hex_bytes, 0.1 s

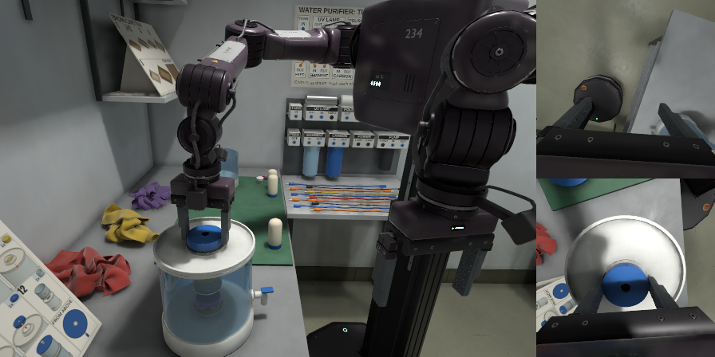R -115 333 529, 0 100 -1, 99 0 -15, 71. L 211 274 320, 0 100 1, -98 0 -19, 110. Base. Camera 1322, 1 36 93, 100 -3 0

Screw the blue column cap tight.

7FD7FE7D680080080070D800800800800800800000800800800
